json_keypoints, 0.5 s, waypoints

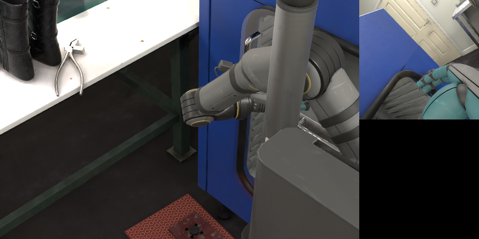R 206 320 975, 100 9 -1, 9 -99 -8, 70, tips 13 -2 105, 18 80 106, 3 81 105. Camera -620 -222 1747, 50 55 -67, 73 -69 -2
{"arm": {"points": [86.1, 308.9, 975.9, 201.6, 364.2, 978.5, 209.5, 274.9, 971.2], "thumb": [12.8, -2.0, 104.5], "index": [17.7, 80.0, 105.6], "middle": [3.4, 81.0, 105.3]}}

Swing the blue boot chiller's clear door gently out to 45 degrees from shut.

{"arm": {"points": [90.1, 340.2, 959.6, 214.1, 351.7, 967.2, 202.8, 296.0, 929.9], "thumb": [13.3, 14.5, 104.2], "index": [17.7, 69.3, 105.5], "middle": [3.4, 71.7, 105.3]}}
